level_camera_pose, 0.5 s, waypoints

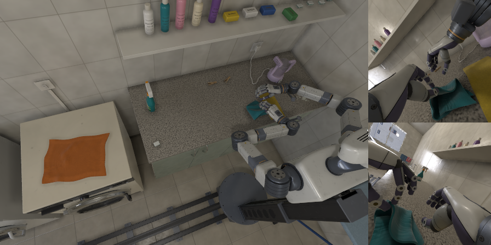R 637 1097 734, -57 81 -14, -82 -56 11, 36, tips 15 21 124, 21 73 125, 4 72 125, -12 73 121, -28 75 110. L 656 1094 635, -28 83 48, 42 56 -72, 22, tips 25 -35 126, 21 -51 123, 4 -93 126, -12 -94 122, -28 -95 107. Base. Camera 1196, 9 90 42, 100 -10 0
R659774434443581486418444511036t500500500i500500500m500500500r500500500l500500500 L664774409472583548542556428022t500500500i500500500m500500500r500500500l500500500 B500500500

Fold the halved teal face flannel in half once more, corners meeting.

R659774434443581486418444511037i500501500 L664774409472583548542556428007t500497499i500504499
